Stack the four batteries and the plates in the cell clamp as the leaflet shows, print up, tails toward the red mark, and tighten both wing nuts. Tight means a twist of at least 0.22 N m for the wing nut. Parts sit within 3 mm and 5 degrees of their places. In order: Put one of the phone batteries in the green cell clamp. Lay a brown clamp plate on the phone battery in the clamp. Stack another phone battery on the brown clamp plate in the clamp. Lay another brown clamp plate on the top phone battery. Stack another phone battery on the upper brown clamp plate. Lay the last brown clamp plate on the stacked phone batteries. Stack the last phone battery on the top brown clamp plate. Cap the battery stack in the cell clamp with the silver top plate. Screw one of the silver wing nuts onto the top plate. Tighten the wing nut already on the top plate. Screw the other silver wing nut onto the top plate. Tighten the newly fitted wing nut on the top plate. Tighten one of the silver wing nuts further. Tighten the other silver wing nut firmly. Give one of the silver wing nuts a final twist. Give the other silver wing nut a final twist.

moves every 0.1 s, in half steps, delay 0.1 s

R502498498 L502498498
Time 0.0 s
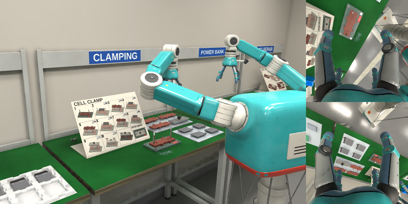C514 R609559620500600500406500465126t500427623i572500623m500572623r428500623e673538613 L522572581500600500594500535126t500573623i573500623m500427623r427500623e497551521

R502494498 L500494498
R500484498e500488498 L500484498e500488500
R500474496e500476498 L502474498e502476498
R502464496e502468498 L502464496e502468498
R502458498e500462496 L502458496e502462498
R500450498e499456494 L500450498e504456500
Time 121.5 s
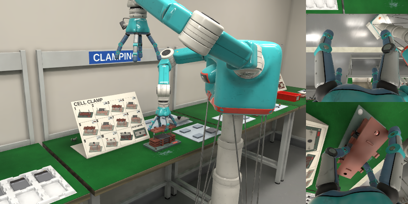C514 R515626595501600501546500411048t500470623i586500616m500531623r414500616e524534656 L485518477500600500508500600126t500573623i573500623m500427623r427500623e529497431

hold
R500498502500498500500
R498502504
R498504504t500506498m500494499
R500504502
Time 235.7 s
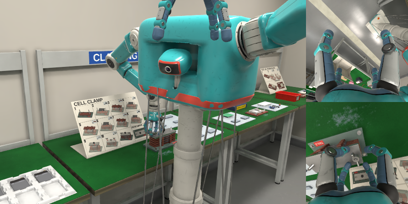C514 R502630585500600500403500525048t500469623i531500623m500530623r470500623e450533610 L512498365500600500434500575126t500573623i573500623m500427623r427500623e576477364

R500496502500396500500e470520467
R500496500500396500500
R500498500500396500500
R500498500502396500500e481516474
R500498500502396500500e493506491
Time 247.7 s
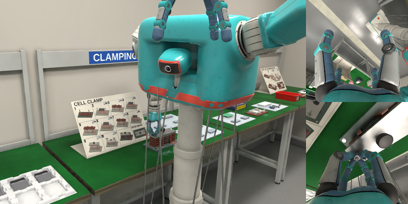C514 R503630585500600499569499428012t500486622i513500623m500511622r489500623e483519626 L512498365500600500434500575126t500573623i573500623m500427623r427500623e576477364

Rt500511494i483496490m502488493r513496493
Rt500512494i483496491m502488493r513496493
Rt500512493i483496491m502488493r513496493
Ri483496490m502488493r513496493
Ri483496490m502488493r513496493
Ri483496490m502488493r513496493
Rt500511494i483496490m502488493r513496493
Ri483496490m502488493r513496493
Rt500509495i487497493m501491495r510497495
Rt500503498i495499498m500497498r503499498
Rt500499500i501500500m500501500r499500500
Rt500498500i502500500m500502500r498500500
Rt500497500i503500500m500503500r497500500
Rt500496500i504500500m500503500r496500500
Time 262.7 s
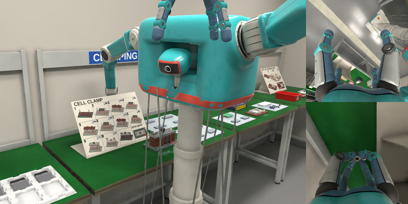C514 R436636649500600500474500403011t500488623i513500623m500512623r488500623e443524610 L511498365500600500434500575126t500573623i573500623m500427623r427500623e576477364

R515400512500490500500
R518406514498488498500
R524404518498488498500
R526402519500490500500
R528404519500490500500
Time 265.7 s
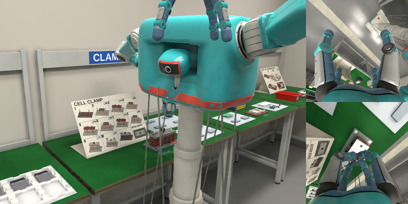C514 R525613608500600499550499413011t500488623i512500623m500512623r488500623e461523620 L512498365500600500434500575126t500573623i573500623m500427623r427500623e576477364

R509520491
hold
hold
hold
hold
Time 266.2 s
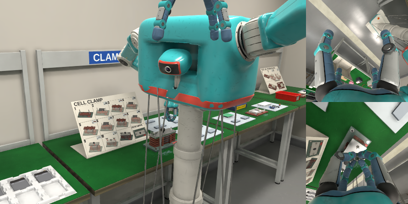C514 R527617606500600500550500414011t500488623i512500623m500512623r488500623e464529619 L512498365500600500434500575126t500573623i573500623m500427623r427500623e576477364

hold
hold
R502504500
R504512500
R504520498
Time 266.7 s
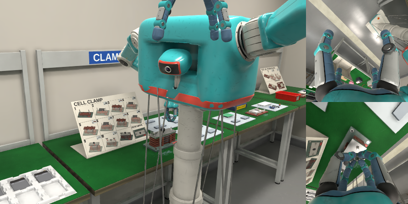C514 R527618606500600500550500414011t500488623i512500623m500512623r488500623e464530619 L512498365500600500434500575126t500573623i573500623m500427623r427500623e576477364

R502526498
R500522500
R502516500
R502506500
R500500500
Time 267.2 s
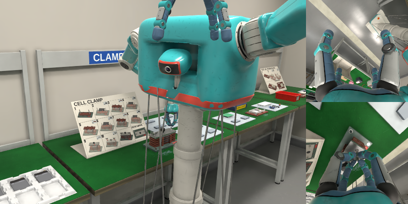C514 R528624606500600499550499414011t500488623i512500623m500512623r488500623e466534617 L512498365500600500434500575126t500573623i573500623m500427623r427500623e576477364

R500498502502498500500
hold
R500496500500500500500
hold
hold
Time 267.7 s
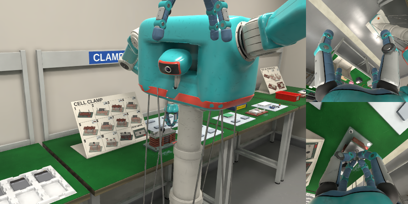C514 R527624606500600500551500414011t500488623i512500623m500512623r488500623e466534617 L512498365500600500434500575126t500573623i573500623m500427623r427500623e576477364

hold
R500500502
R500502502
R500504500
R500502500
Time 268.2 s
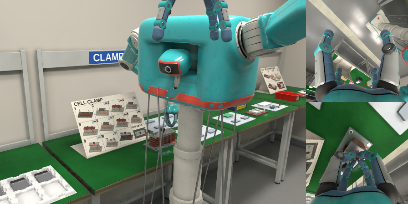C514 R527625606500600500551500414011t500488623i512500623m500512623r488500623e466534617 L512498365500600500434500575126t500573623i573500623m500427623r427500623e576477364

R500502500
hold
R500502498
R500502498
R500502500
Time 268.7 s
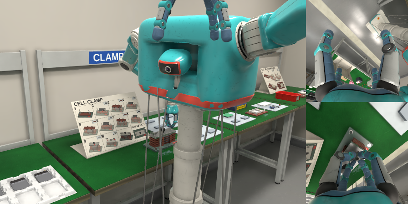C514 R527626606500600500551500414011t500488623i512500623m500512623r488500623e466535617 L512498365500600500434500575126t500573623i573500623m500427623r427500623e576477364

R500498500
hold
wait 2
L500498500
hold
R500498500500506500500
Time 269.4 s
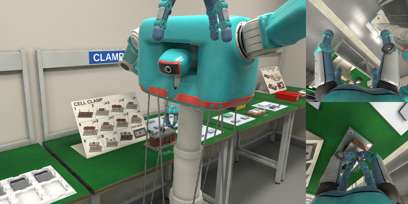C514 R527626606500600500551500414011t500488623i512500623m500512623r488500623e466535617 L512498365500600500434500575126t500573623i573500623m500427623r427500623e576477364

R500498500500520500500
R500500500500538500500
R500500500500560500500
R500498498500574500500
R500498498500578500500
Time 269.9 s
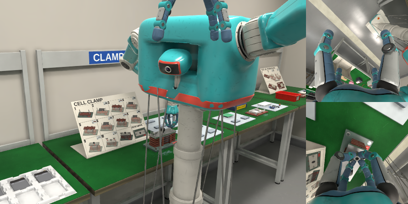C514 R527626606500600500524500403011t500488623i512500623m500512623r488500623e468533618 L512498365500600500434500575126t500573623i573500623m500427623r427500623e576477364

R500498500500578500500
R500500498500580500500
R500500498500582500500
R500498498500580500500
R500498498500580500500
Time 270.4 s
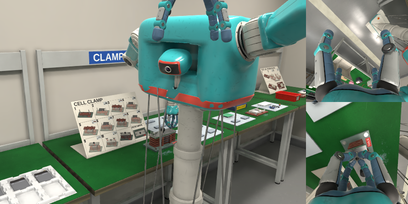C514 R527627606501600500451501413010t500488623i512500623m500511623r488500623e472529621 L512498365500600500434500575126t500573623i573500623m500427623r427500623e576477364

R500500498500580500500
R500500498500578500500
R502500498498580502500
R500500498498580502500
R500498498500578500500m499484491
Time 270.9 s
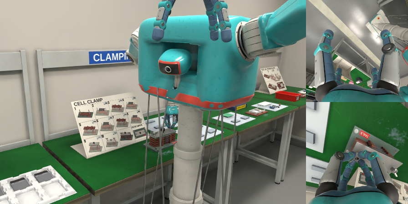C514 R527627606500600500404500472010t500488623i512500623m500511623r488500623e477525624 L512498365500600500434500575126t500573623i573500623m500427623r427500623e576477364

R500498496500580500500
R500500496500580500500
R500500496500578500500
R500500496500580500500
R500498496498580500500
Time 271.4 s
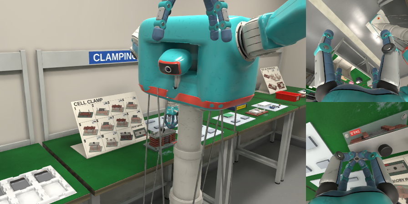C514 R528628607501600501411500545011t500488623i512500623m500512623r488500623e482521625 L512498365500600500434500575126t500573623i573500623m500427623r427500623e576477364

R500498496498580500500i484500491m499483491
R500500496500580500500m499483491
R500500496500580500500m499483490
R500500496500580502500m499483490
R500498496500580502500m499483490
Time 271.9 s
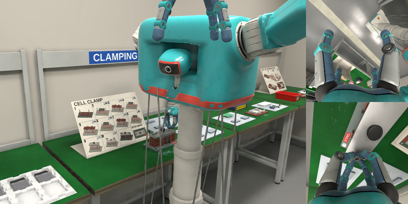C514 R528628607501600500467500594011t500488623i512500623m500512623r488500623e489517627 L512498365500600500434500575126t500573623i573500623m500427623r427500623e576477364

R500498496500580500500m499483490
R500500496500578500500m499483490
R498500496500580500500m498483490
R498500496500580500500m498483490
R498500496500580502500m498483490
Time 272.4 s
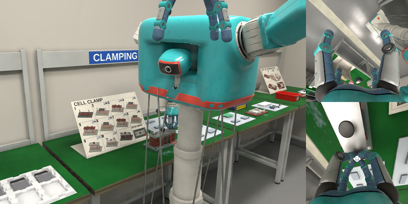C514 R528629606501600500541499591011t500488622i512500623m500512623r488500623e497513627 L512498365500600500434500575126t500573623i573500623m500427623r427500623e576477364

R498500496500580502500m498483490
R498500496500574500500m498483490
R498500496498558500500i484501491m498483490r517501490
R498500496498540500500m498483490r517501490
R498500496500520500500i483501491m498483491
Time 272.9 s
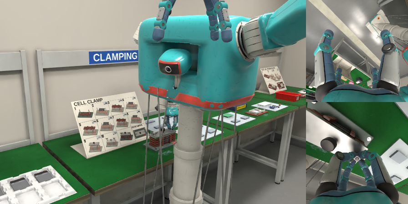C514 R528629606501600500590499544010t500488622i512500623m500512623r488500623e498512627 L512498365500600500434500575126t500573623i573500623m500427623r427500623e576477364

R498500496500506500500m498483491
Rm498483491
Ri483501490m498483490
Ri483501490m498483490r517501491
Ri483501490m498483490r517501491
Rm498483491r517501491
Ri483501490m498483490r517501490
R500498500500500500500i483501490m498483490r517501490
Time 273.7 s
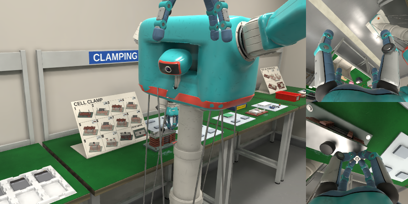C514 R528629606501600500594499535010t500488622i512500623m500512623r489500623e498512627 L512498365500600500434500575126t500573623i573500623m500427623r427500623e576477364

R498498498i483501490m498483490r517501490
R496500498i483501490m498483490r517501490e490506499
Ri483501490m498483490r517501490
R496498498500498502500i483501490m498483490r517501490
Ri483501491m498483491
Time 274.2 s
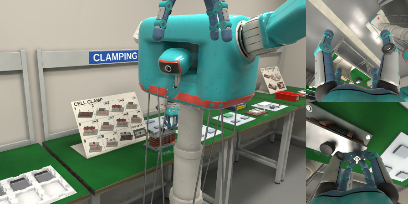C514 R528629606501600500594499534010t500488622i512500623m500512623r489500623e497513627 L512498365500600500434500575126t500573623i573500623m500427623r427500623e576477364

Ri483501491m498483490r517501490
R500498500500500500500i483501491m498483490r517501490
Ri483501490m498483490r517501490
Ri483501490m498483490r517501490
Ri483501490m498483490r517501490
Ri483501490m498483490r517501490
Ri483501490m498483490r517501490
Ri483501491m498483491r517501490
Ri483501491m498483491r517501490
Rt500508496i486501492m498485492r515501492
Rt500504498i494500497m499494497r506500497
Rt500499500i501500500m500501500r499500500
Rt500498500i502500500m500502500r498500500
Rt500497500i503500500m500503500r497500500
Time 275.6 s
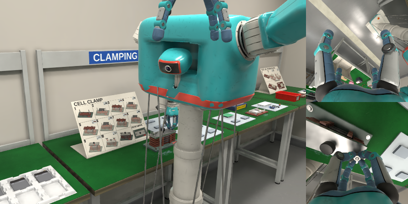C514 R528629606501600500594499535012t500487623i513500623m500513624r488500623e497513627 L512498365500600500434500575126t500573623i573500623m500427623r427500623e576477364

Rt500496500i504500500m500503500r496500500
Rt500490500i510500500m500511500r488500500
Rt500485500i515500499m500516499r480500499
Ri513500500r485500500
Rm500508500r492500500
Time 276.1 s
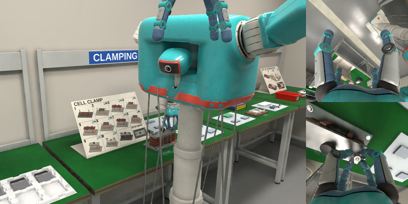C514 R528629606501600500594499535028t500479623i520500623m500520624r480500623e497513627 L512498365500600500434500575126t500573623i573500623m500427623r427500623e576477364

hold
hold
hold
hold
R500498498498478500500e476512499
R500498496498454500500e447528498
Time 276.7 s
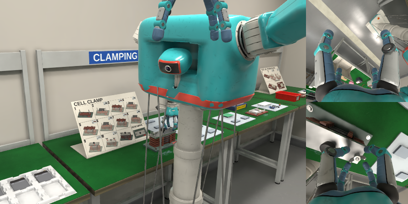C514 R528629606501600500593499537048t500469623i531500623m500530623r469500623e497513627 L512498365500600500434500575126t500573623i573500623m500427623r427500623e576477364

R498500498500430500500e425546490
R498498500500410500500e422550484
R496496502500402500500
R500498500500402500500
R502498500500400500500
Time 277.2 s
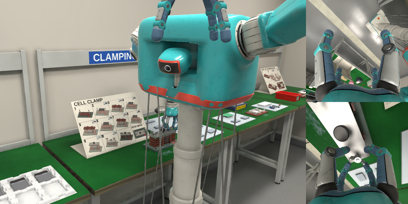C514 R527629606500600500541500591048t500469623i531500623m500530623r469500623e481523625 L511498365500600500434500575126t500573623i573500623m500427623r427500623e576477364

R500498502500400500500
R500496502500402500500
R500496500500402500500
R500498498500402500500
R500498500500400500500
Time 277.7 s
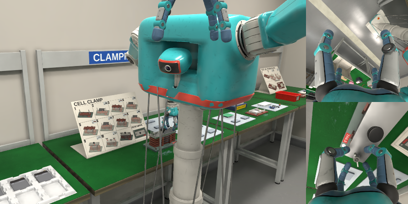C514 R527629606500600500450500587048t500469623i531500623m500530623r469500623e476528622 L512498365500600500434500575126t500573623i573500623m500427623r427500623e576477364

R502496500500400498500
R500496500500400498500
R500498500500402500500e478524484
R500498500500400500500
R500498500500400500500
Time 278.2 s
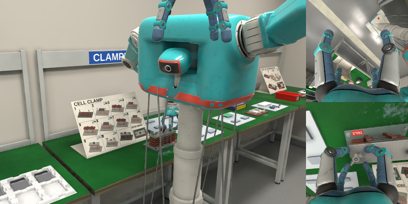C514 R527629606500600500400500510048t500469623i531500623m500530623r469500623e470533619 L512498365500600500434500575126t500573623i573500623m500427623r427500623e576477364

R500496500500400500500
R500498500500400500500
R502498500500400500500
R502496500500402500500e482526480
R500496500500402500500
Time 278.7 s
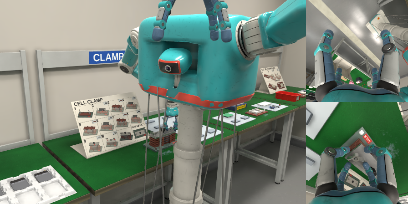C514 R527629606500600500435500424048t500469623i531500623m500530623r469500623e466539615 L512498365500600500434500575126t500573623i573500623m500427623r427500623e576477364

R500498500500402500500
R500498502500402500500e493512489
R500498500500400500500e495508492
R502496500500404500500e498504496
R502498500500422500500e500500500
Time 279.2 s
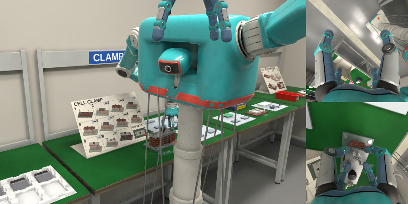C514 R527629606500600500523500403048t500469623i531500623m500530623r469500623e462544610 L512498365500600500434500575126t500573623i573500623m500427623r427500623e576477364

R502496500500444500500e505492506
R500496500500470500500
hold
hold
R500498500500500500500
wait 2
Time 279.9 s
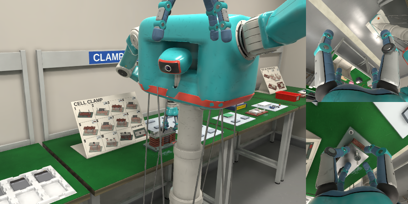C514 R527629606500600500555500417048t500469623i531500623m500530623r469500623e463543611 L512498365500600500434500575126t500573623i573500623m500427623r427500623e576477364

R502498500
Rt500504500i496500500m500495500r504500500
Ri495500500r505500500
Rt500504500i495500500m500495500
Rt500504500i495500500m500494500r505500500
Rt500504500i495500500m500495500r505500500
Rt500504500i495500500m500494500r505500500
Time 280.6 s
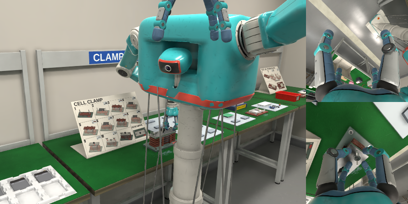C514 R528629606500600500555500417037t500474623i525500623m500525623r474500623e463543611 L512498365500600500434500575126t500573623i573500623m500427623r427500623e576477364

Rt500504500i495500500m500494500r505500500
Rt500504500i494500500m500494500r505500500
Rt500504500i494500500m500494500r505500500
Rt500504500i494500499m500494499r505500500
Rt500504500i494500499m500494499r505500500
